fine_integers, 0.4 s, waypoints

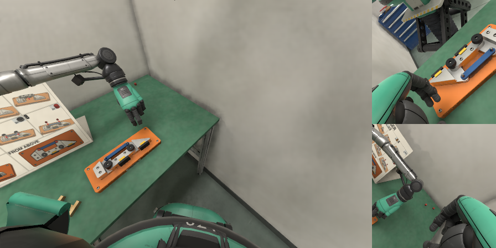R 501 123 426, 0 0 -100, 26 97 0, 8, tips 15 31 125, 15 63 125, 6 43 74, -10 40 66, -21 39 59. L 419 285 75, 0 0 -100, 67 74 0, 31, tips 15 -24 124, 23 -70 125, 6 -69 125, -10 -40 66, -22 -39 59. Base. Camera 130 14 453, 61 12 -78, 17 -99 -2
50080,12266,42552,-4082,-31117,17,753,1473,3079,12453,1535,6320,12547,648,4345,7414,-1011,4038,6608,-2140,3885,5929,41861,28498,7539,-11282,-29298,4,3089,1507,-2365,12405,2332,-6970,12518,610,-6939,12463,-983,-4038,6573,-2154,-3885,5928,0,0,0

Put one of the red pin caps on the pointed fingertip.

49824,12266,42658,-4082,-31144,9,713,1460,3084,12454,1529,6312,12543,644,4336,7412,-1018,4064,6544,-2119,3882,5926,41694,28465,7604,-11289,-29320,-11,3068,1533,-2369,12405,2330,-6977,12516,613,-6930,12464,-987,-4033,6588,-2106,-3917,5937,2492,269,-202
